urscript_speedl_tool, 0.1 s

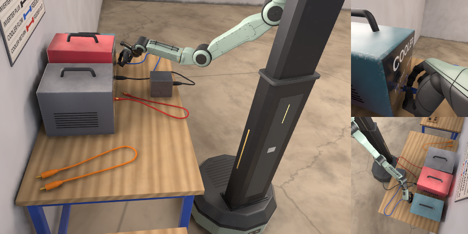R -267 874 1617, -50 87 -6, -11 1 99, 1, tips 23 42 128, 29 70 131, 8 54 76, -14 52 67. Base. Camera 1725, 5 61 79, 100 -8 0

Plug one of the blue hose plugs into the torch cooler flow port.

speedl(in_tool([0.008, 0.002, 0.005, 0.00, 0.00, 0.00]), a=5)
rq_move(254)
set_thumb([0.000, 0.000, 0.000])
set_index([0.000, 0.000, 0.000])
set_middle([0.000, 0.000, 0.000])
set_ring([0.000, 0.000, 0.000])
set_base([0.000, 0.000, 0.00])
